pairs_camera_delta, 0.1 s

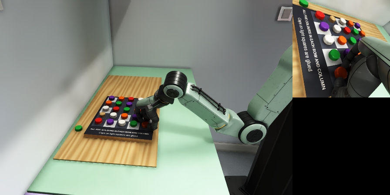R 0 117 824, -1 87 49, -61 -39 69, 13, tips 22 33 129, 23 78 131, 8 53 81, -14 50 71. Base. Camera 527, 1 -88 -48

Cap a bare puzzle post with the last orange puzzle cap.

position x=+0 y=+0 z=+0 grip=+1 thumb thumb_x=+0 thumb_y=-1 thumb_z=+0 index index_x=+0 index_y=+0 index_z=+0 middle middle_x=+0 middle_y=+0 middle_z=+1 ring ring_x=+0 ring_y=+0 ring_z=+0 | base forward=+0 left=+0 turn_left=+0.0
